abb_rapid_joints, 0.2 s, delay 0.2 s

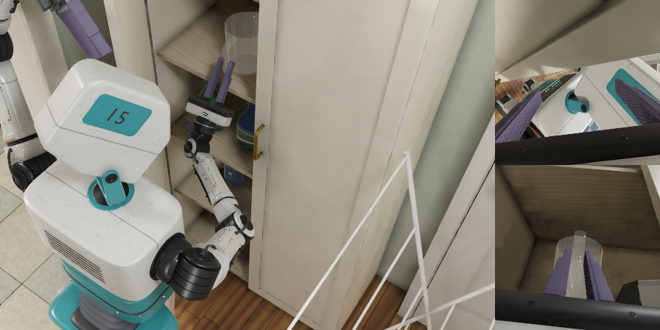R joints 49 -8 -64 63 -103 -63 -65, 623 89 1226, 67 7 74, 9 -100 1, 22. L joints 158 37 -86 63 -13 110 -124, 215 119 1536, -8 -68 -72, -31 -67 67, 128. Torso joints 393. Camera -416 -673 2370, 53 34 -78, 57 -82 2
T_ROB_R: MoveAbsJ [49.2,-8.3,-63.6,63.2,-103.0,-62.6,-65.1], vmax, fine, tool0;
T_ROB_R: g_MoveTo 22.1;
T_ROB_L: MoveAbsJ [157.7,36.5,-85.7,62.6,-13.1,109.9,-124.0], vmax, fine, tool0;
T_ROB_L: g_MoveTo 128.0;
Set_torso [393.1];

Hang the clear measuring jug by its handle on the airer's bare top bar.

T_ROB_R: MoveAbsJ [48.8,-7.7,-62.8,66.4,-102.1,-61.5,-67.6], vmax, fine, tool0;
T_ROB_R: g_MoveTo 0.0;
T_ROB_L: MoveAbsJ [157.8,36.5,-85.7,62.7,-13.1,109.9,-123.9], vmax, fine, tool0;
